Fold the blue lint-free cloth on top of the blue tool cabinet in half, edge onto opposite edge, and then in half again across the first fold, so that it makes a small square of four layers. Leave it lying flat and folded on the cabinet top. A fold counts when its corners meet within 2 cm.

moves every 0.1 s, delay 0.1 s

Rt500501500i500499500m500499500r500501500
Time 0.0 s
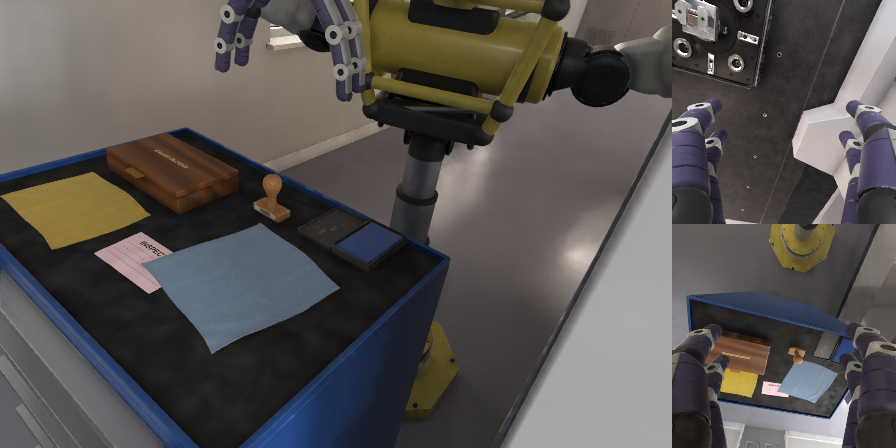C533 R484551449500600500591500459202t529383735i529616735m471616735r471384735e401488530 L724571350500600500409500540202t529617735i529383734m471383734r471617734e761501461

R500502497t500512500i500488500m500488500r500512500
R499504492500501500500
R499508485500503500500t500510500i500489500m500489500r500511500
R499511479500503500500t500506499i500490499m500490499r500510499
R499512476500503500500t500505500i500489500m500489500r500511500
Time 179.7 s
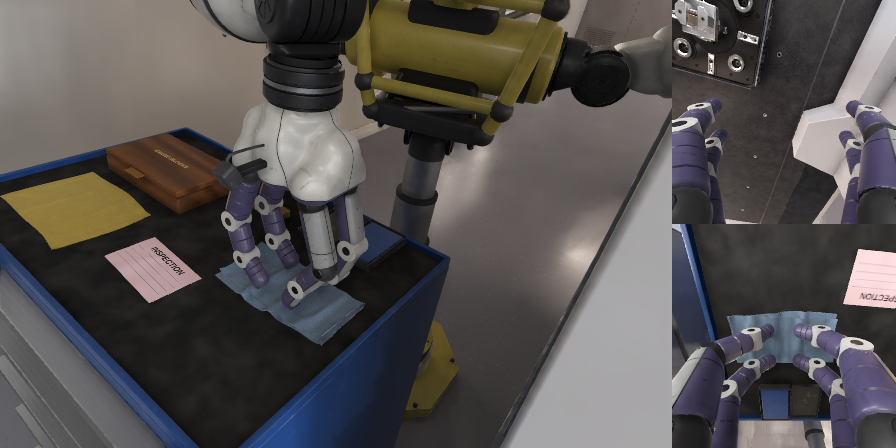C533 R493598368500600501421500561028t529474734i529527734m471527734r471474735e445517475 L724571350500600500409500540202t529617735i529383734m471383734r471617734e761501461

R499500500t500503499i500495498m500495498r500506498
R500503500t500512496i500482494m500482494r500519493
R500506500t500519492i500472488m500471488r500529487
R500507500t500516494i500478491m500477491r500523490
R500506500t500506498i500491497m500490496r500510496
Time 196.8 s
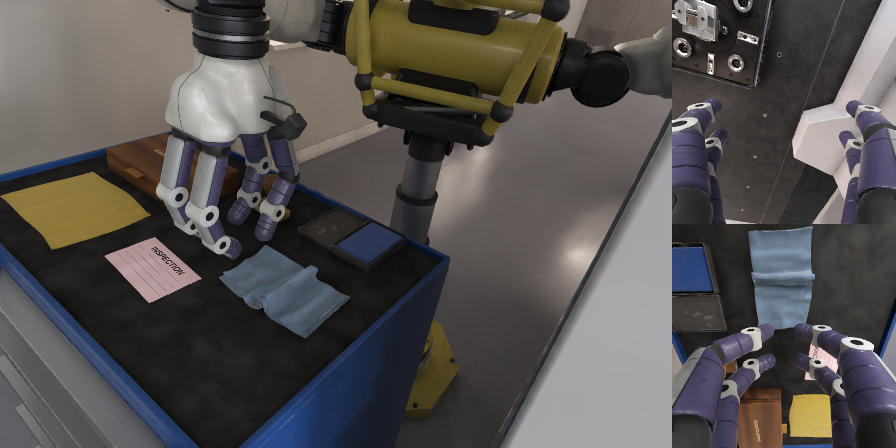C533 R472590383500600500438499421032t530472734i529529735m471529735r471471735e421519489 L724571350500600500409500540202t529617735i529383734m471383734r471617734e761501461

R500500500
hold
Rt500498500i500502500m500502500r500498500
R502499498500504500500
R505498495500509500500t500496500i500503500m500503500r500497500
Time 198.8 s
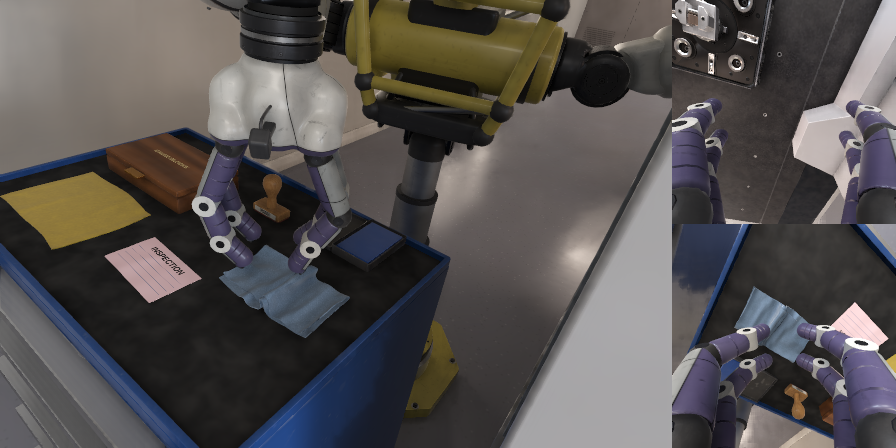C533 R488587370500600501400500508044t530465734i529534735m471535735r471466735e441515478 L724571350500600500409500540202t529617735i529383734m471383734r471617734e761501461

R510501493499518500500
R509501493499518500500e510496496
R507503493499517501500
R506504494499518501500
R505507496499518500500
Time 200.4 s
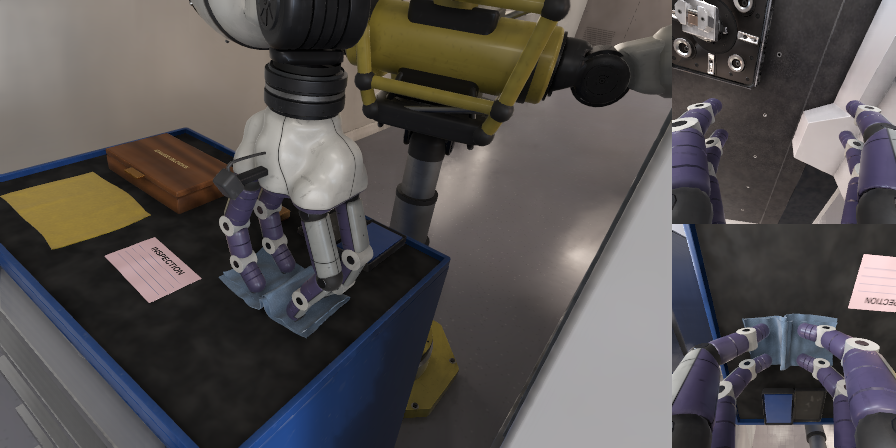C533 R494598366499600500421500561047t530464734i529536734m471536734r471465734e447518474 L724571350500600500409500540202t529617735i529383734m471383734r471617734e761501461

Rt500496500i500505500m500505500r500494500
Ri500505500m500505500
Rt500494500i500507500m500506500r500493501
Rt500494500i500506500m500506500r500493501
Rt499493500i500508500m500508500r500491501
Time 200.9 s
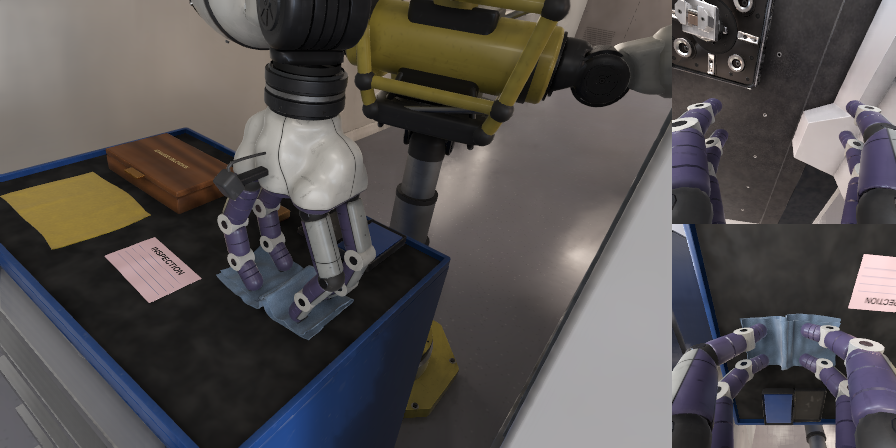C533 R494598366499600500421500561056t530460734i529541734m471541734r471459734e447518474 L724571350500600500409500540202t529617735i529383734m471383734r471617734e761501461

hold
Ri500507501m500508501r500491501
Rt500499500
Rt501497500i500507500m500506500r500491500
Ri500505500m500505500r500493500
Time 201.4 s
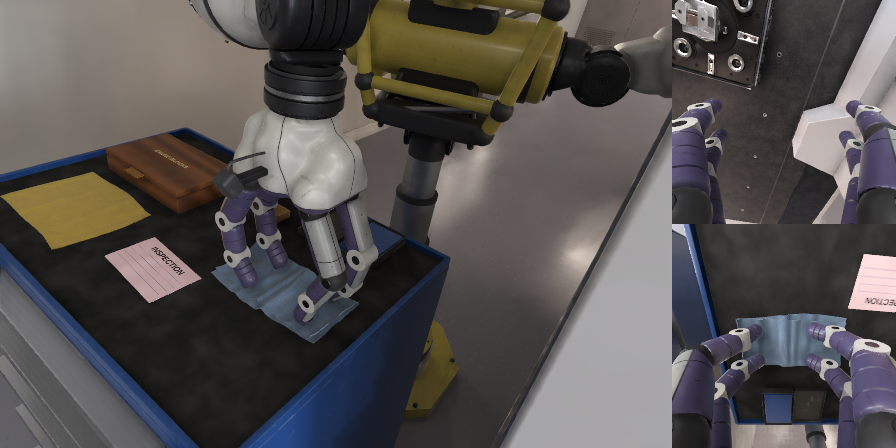C533 R494598366500600500421500561072t529453734i529550735m471550735r471450734e447518474 L724571350500600500409500540202t529617735i529383734m471383734r471617734e761501461

Rt500496500i500507500m500506500r500492500
Rt500497500r500494501
Rt500495500i500506500m500506500r500492501
Ri500505500r500493501
Rt500496500i500506500m500506500r500491501
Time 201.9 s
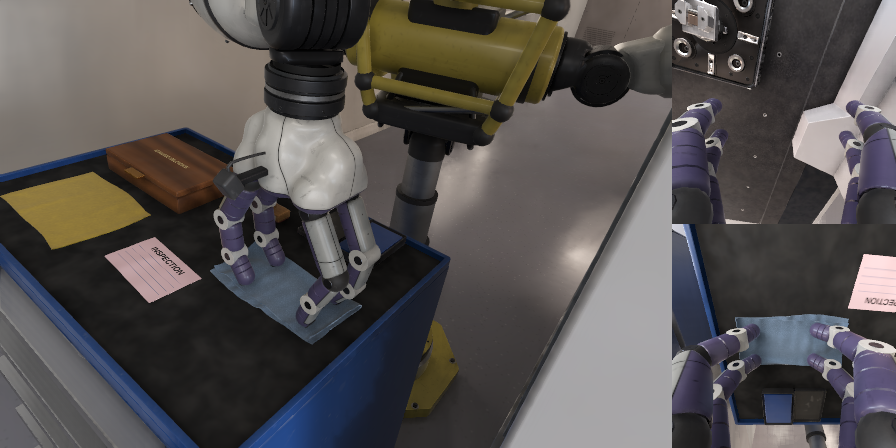C533 R494598366500600500421500561083t529448734i529556734m471556734r471445734e447518474 L724571350500600500409500540202t529617735i529383734m471383734r471617734e761501461

Rt500497500
R500502500500500500500
Rt500500501i500503500m500503500
Rt500504500i500495500m500495500r500505500
R501498500t500510499i500487499m500487499r500514498
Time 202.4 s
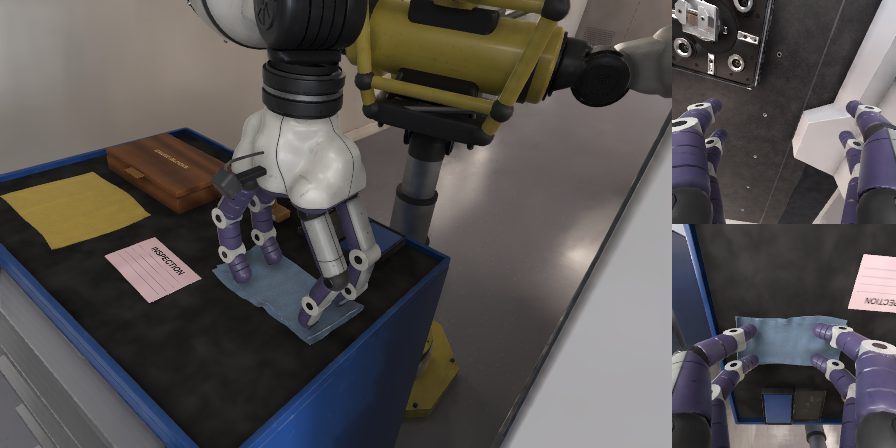C533 R494598366500600500421500561092t530443734i529561734m471561734r471440735e447518474 L724571350500600500409500540202t529617735i529383734m471383734r471617734e761501461

R501493500t500513498i500480498m500480498r500520497
R501486500i500486498m500485498r500515498
R500481500t500491501i500507501m500507501r500491501
R500485500r500486502
hold
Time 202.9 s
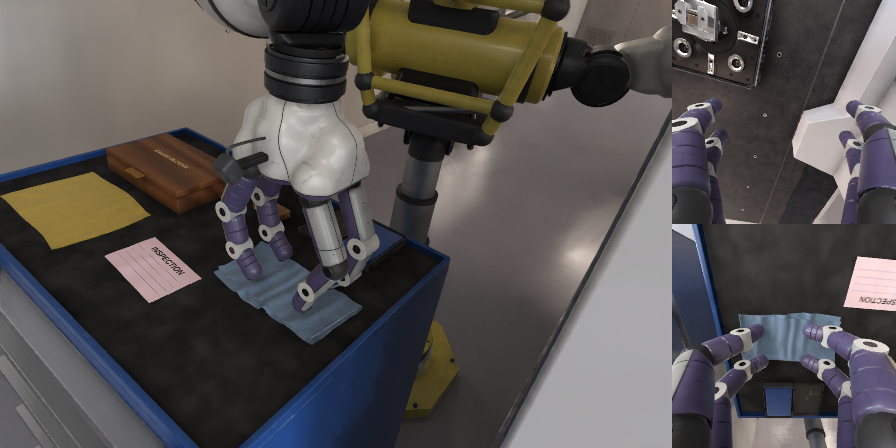C533 R494593366500600500421500561065t530455733i529545733m471544733r471457733e448516474 L724571350500600500409500540202t529617735i529383734m471383734r471617734e761501461

hold
hold
R499500501t500502500i500498500m500498500r500502500
R499501502t500505499i500494499m500494499r500506499
R498501502500501500500t500505500i500496500m500496500r500504500
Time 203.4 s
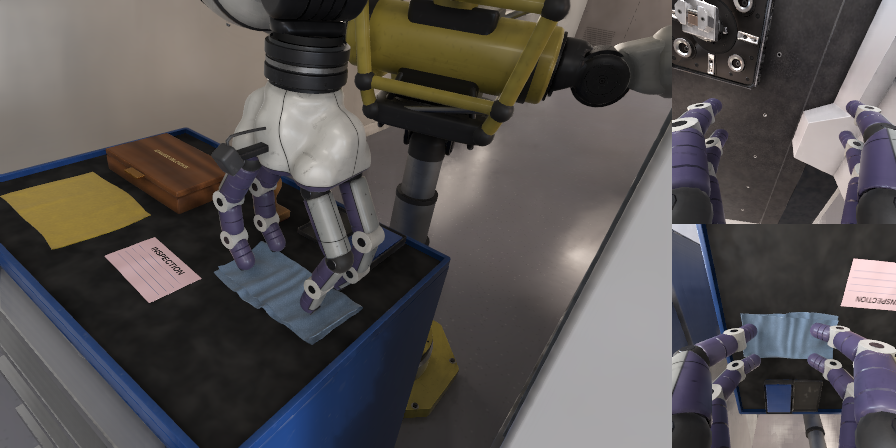C533 R494592366500600500421500561087t530444735i529556734m471556734r471444734e448516474 L724571350500600500409500540202t529617735i529383734m471383734r471617734e761501461

R499501502t500507499i500490499m500490499r500510499
R499501502500501500500t500503501i500497501m500497501r500503501
R499501502500501500500t500506499i500491499m500491499r500509499
R499501502500501500500t500503501i500499501m500499501r500501501
R499501502t500506499i500491499m500491499r500509499
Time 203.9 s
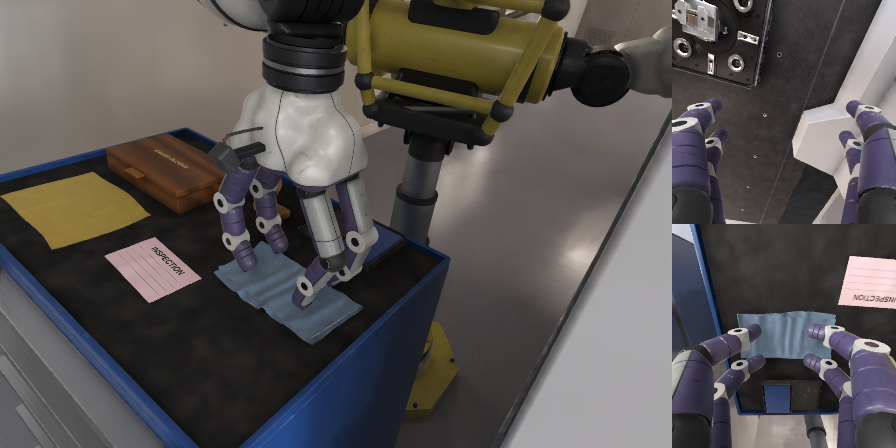C533 R493592367499600500422500563071t530452734i529548734m471548734r471453734e446516475 L724571350500600500409500540202t529617735i529383734m471383734r471617734e761501461

R499501502500501500500t500503501i500499501m500499501r500501501
R498501502t500506499i500491499m500491499r500509499
R498501502500501500500t500502501i500499501m500499501r500501501
R499501502t500506498i500491498m500491498r500509498
R499501502500501500500t500502501i500499501m500499501r500501501
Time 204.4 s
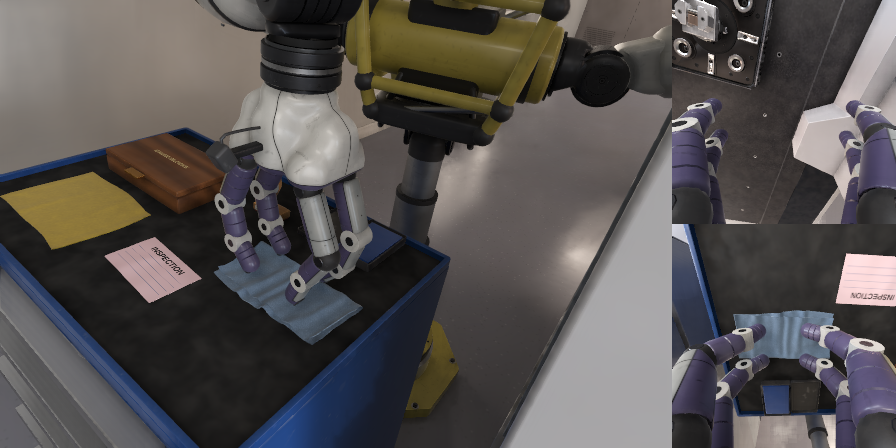C533 R492593368499600500423500564055t530459734i529539734m471539734r471461734e445516476 L724571350500600500409500540202t529617735i529383734m471383734r471617734e761501461

R499501502t500505498i500492498m500492498r500508498
R498501502501501499500t500502501i500500501m500500501r500500501
R498501502501501499500t500504499i500493499m500493499r500507499
R499501502500501500500t500511498i500484496m500484496r500515496
R500501502500501500500t500500501i500499500m500499500r500500501
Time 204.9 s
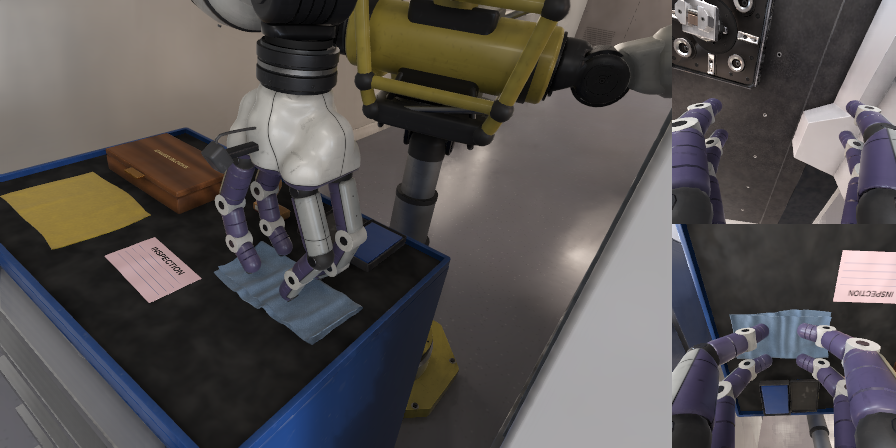C533 R491594369500600500424500565045t530464734i529534734m471534734r471466734e443516476 L724571350500600500409500540202t529617735i529383734m471383734r471617734e761501461

Rt500508498i500489497m500489497r500511497
Rt500497502i500509503m500509503r500492503
Rt500501501i500503502m500503502r500497502
Rt500500501i500501501m500501501r500500501
R500501500t500499501i500502501m500502501r500498501e501496501
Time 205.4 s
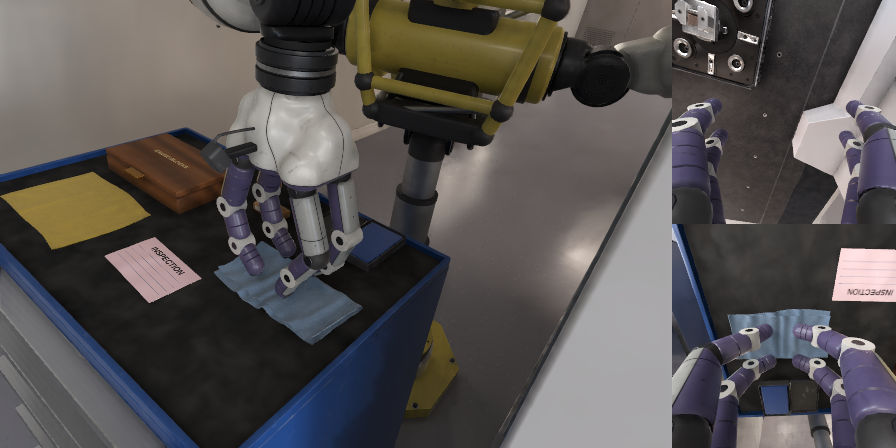C533 R491594370500600500425500566035t530469734i529529733m471529733r471471733e443516477 L724571350500600500409500540202t529617735i529383734m471383734r471617734e761501461

Rt500505499i500492498m500492498r500508498e501496501
Rt500502500i500500501m500500501r500500501
R500501501t500508497i500490497m500490497r500510497
Rt500499500i500503501m500503501r500498501
Rt500505499i500493498m500493498r500507498
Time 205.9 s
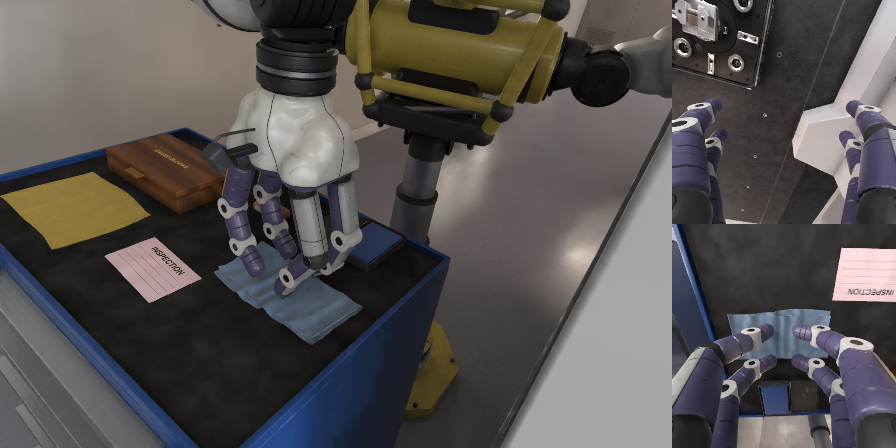C533 R491594370500600500425500566027t530473733i529526733m471526733r471474733e443515477 L724571350500600500409500540202t529617735i529383734m471383734r471617734e761501461

Rt500499502i500503502m500503502r500497502
R500501500t500505499i500492498m500492498r500508498
Rt500499502i500503502m500503502r500497502
Rt500504499i500494499m500494499r500506499
Rt500500501i500502502m500502502r500497502
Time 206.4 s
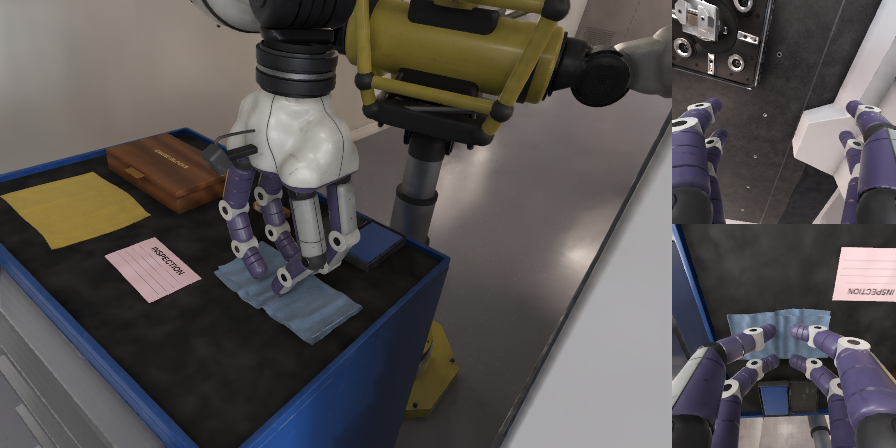C533 R491595370500600500425500566018t530477733i529521732m471521732r471480733e443515477 L724571350500600500409500540202t529617735i529383734m471383734r471617734e761501461

R500501500t500506498i500492498m500492498r500509498
Rt500498501i500503501m500503501r500498501
Rt500505499i500493498m500493498r500508498
Rt500500502i500502502m500502502r500497502
R500500500t500505499i500492498m500492498r500508498
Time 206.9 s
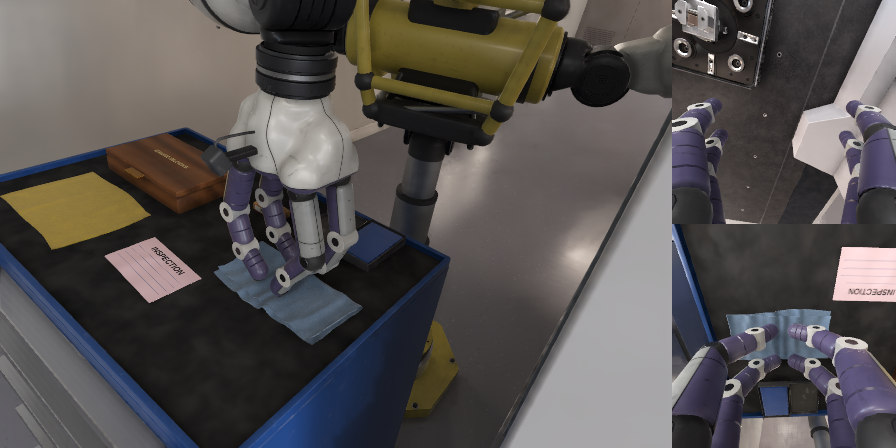C533 R491595370500600500425500566015t530479734i529519733m471519733r471482733e443515477 L724571350500600500409500540202t529617735i529383734m471383734r471617734e761501461

Rt500498501i500503502m500503502r500497502
R500502500t500499500r500497501
R500504500t500498501
R500506500
R500507499
